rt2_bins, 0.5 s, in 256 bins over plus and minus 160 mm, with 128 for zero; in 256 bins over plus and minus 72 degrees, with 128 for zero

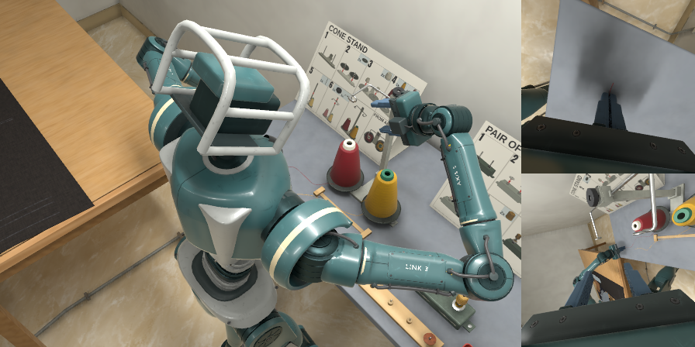R 414 -58 423, 3 82 -57, -2 -57 -82, 55. L 311 359 12, 0 -1 -100, 99 13 0, 2. Base. Camera -283 -577 1271, 35 52 -78, 79 -61 -6

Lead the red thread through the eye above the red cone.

0 128 128 128 128 128 128 127 128 128 154 125 125 94 242 128 128 128
